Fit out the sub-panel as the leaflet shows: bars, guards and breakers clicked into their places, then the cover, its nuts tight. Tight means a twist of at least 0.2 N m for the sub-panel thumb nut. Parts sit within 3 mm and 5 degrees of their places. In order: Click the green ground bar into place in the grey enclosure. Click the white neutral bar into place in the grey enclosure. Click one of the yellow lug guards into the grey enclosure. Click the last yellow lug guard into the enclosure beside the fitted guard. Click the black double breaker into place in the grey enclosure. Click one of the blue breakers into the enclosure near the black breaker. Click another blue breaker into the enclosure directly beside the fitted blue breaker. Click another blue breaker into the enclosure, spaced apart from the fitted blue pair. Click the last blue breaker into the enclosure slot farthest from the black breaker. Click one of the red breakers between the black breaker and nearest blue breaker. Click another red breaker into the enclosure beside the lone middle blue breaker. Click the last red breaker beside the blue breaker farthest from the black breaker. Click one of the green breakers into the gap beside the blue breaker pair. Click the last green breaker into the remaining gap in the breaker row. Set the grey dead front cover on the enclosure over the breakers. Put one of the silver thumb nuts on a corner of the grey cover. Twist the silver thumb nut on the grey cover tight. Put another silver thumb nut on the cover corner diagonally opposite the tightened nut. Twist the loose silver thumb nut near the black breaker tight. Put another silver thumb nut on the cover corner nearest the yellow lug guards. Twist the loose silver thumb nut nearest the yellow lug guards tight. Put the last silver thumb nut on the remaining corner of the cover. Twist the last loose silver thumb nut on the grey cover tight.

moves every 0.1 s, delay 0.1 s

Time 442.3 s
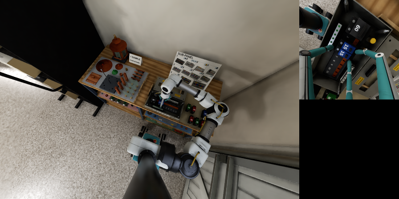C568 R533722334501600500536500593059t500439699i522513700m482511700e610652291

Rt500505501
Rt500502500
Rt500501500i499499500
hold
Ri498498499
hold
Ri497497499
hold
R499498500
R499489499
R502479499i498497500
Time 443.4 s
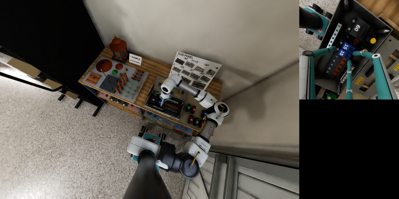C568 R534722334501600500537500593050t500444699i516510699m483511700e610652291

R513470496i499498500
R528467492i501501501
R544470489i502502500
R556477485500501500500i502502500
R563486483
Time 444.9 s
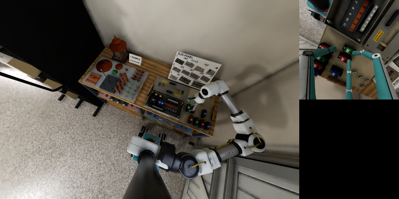C568 R600709319499600500538500592051t500444699i517510699m483510700e641648241

R567501483e508499457
R567503482
R564506483
R555512485
R543517488
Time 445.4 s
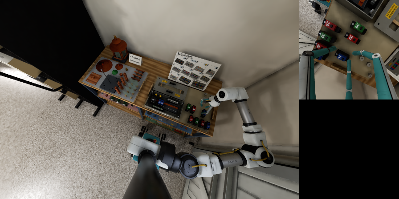C568 R626712313499600500539500592051t500444699i517510699m483510700e644648227

R527520492
R514520496
R504515498
hold
hold
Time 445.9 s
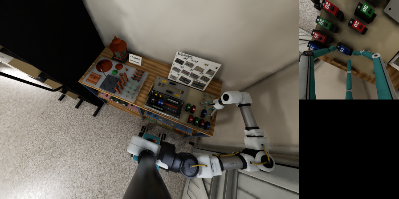C568 R633719312500600500539500592051t500444699i517510699m483510700e644650223

hold
hold
R499503499
R498507499
R498512499
R498514500
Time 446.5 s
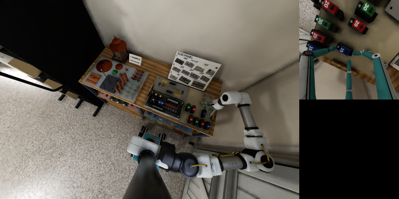C568 R633720312500600500539500592051t500444699i517510699m483510700e644651223

R499513500
R499511500
R499507499
R498504499
hold
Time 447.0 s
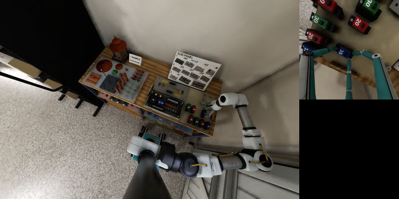C568 R633726312500600500539500592051t500444699i517510699m483510700e644652223

hold
R499499499
hold
hold
Rt500518500i490495500m510495500
hold
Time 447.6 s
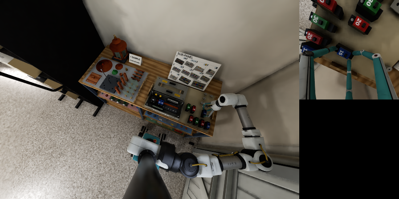C568 R633726311500600500539500592045t500448700i515509699m485509700e644652223

hold
Rt500511499i495496499m505496499
Rt500516499i493493499m507493498
Rt500521498i491490497m509490496
Rt500524497i490487496m511487495
Rt500526495i489484493m512484493
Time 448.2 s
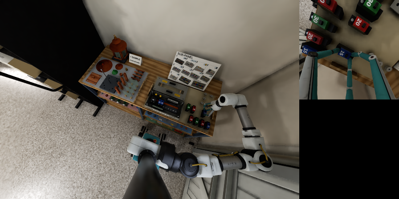C568 R633726311500600500539500592031t500458700i509508701m491508701e644652223

Rt500527495i488481492m513480492
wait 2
R498491499
R498482499
R498469499
R498459500
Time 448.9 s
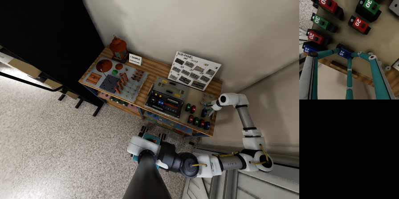C568 R633722311500600500539500592030t500458700i508507701m491507701e643651223

R493448501
R484442503e499483511
R466448506
R449460509
R436475512
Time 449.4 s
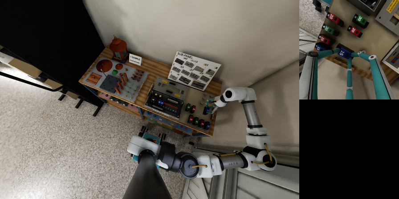C568 R625703314500600501539499592030t500458700i508507701m491507701e643646228

R430484513
R426491514e493495539
R425495514
R425497514
R425498514
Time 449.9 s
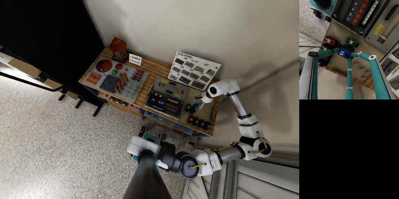C568 R597699319501600500539500592030t500458700i508507701m491507701e640644244

R426499513
R426500513e479497550
R426501514e476496551
R427502513
R434505512
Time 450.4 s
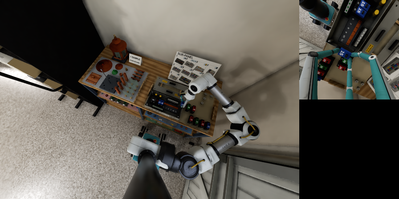C568 R568699324501600500539500592030t500458700i508507701m491507701e631642265

R444508510
R458511507
R471513504
R484510502
R492506500
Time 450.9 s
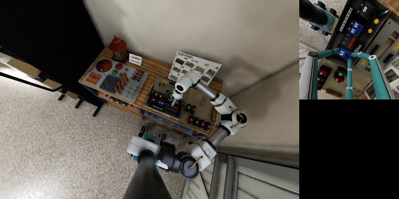C568 R552704327501600500539500592030t500458700i508507701m491507701e624643276

hold
hold
hold
hold
R499503500500499500500
R499508500
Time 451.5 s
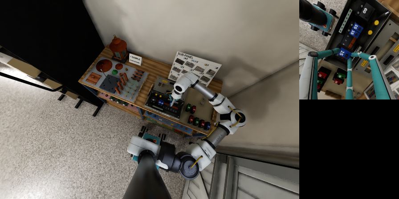C568 R552705327500600500539500592030t500458700i508507701m491507701e623644277

R499513500
R498516500
R498518499
R498520499
R499519499
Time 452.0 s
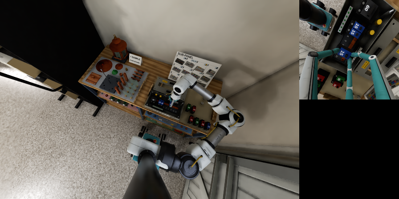C568 R551712327500600500538500592030t500458700i508507701m491507701e623647277

R499518499
R499516499
R499515499
R498512500
R498511500
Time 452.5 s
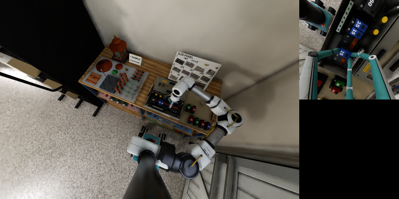C568 R552718327500600500538500592030t500458700i508507701m491507701e624650276

R498510500
R499510499
R499510499
R499510499
R499509500
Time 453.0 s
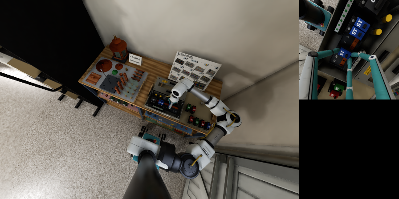C568 R551723327500600500538500592030t500458700i508507700m491507700e624653276

R499511500t500505499i499496499m501496499
R499512499t500508498i499494498m502494498
R499512499t500512497i498491497m503491497
Rt500517497i498489498m505489498
Rt500521497i497486498m506486498
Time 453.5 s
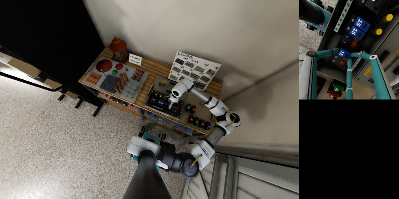C568 R552723328500600500538500592030t500457699i508507699m491507699e624654277

R498506499t500523497i497484499m507484499
R498501499e503498497
R498497498e503496497
R498495498e501495498
R498495498
R498495498
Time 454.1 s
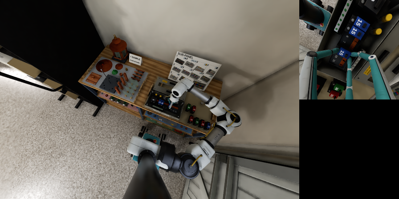C568 R552723327500600500538499592030t500457700i509506701m492506702e624652276

Rt500507500i497497498m501497497
Rt500511500i496495496m501496496
Rt500515499i495493495m500495496
Rt500519497i495490494m502491495
Rt500496500i504497497m494498497
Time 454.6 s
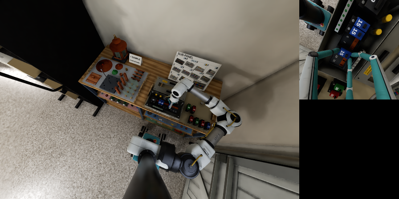C568 R551723327500600500538500592032t500458701i509508700m490508699e624652276

Rt500479499i509500498m489501498
Rt500474499i514503499m485504499
Rt500475498i515507502m487507502
Rt500498500i505505503m500503503
Rt500509500i496500502m506499502
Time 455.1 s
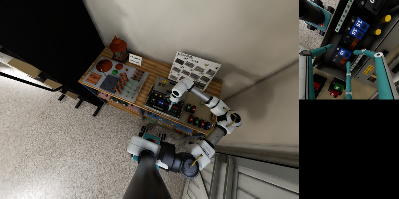C568 R552722327500600500538500592071t500430699i524513699m474513698e624652276

Rt500513500i493497500m508497500
hold
Rt500503500m502499500
Ri499499500m501499500
Rt500501500
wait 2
R499489499
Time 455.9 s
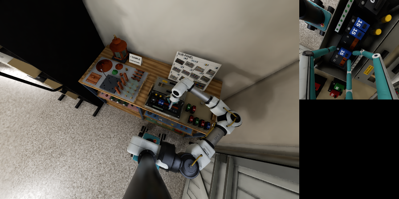C568 R552722327500600500538500592051t500444699i517510700m483510699e624652276

R502479498
R514470491
R528467483
R543472475
R553479469
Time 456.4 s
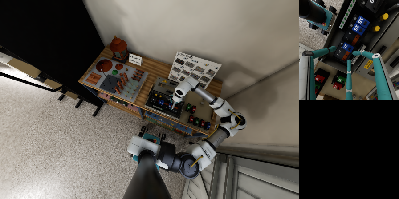C568 R559712323500600501538499592051t500444699i517510700m483510699e629648269

R559487466
R561492465
R562496464
R563498464
R563498464e517498427
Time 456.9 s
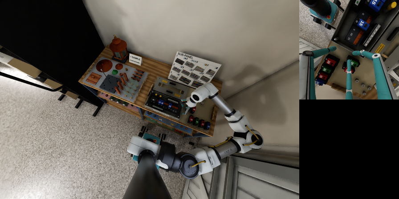C568 R584709310500600501538500593051t500444699i517510700m483510699e641648243

R562499464
R562499464
R562499464
R562499464
R562500464
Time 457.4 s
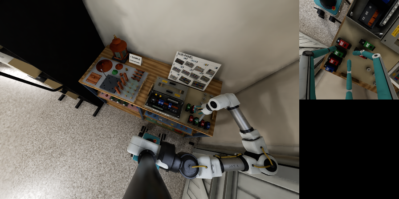C568 R609709297500600501538500593051t500444699i517510700m483510699e644648216

R562503465
R560506466
R552512470
R541517476
R525520485
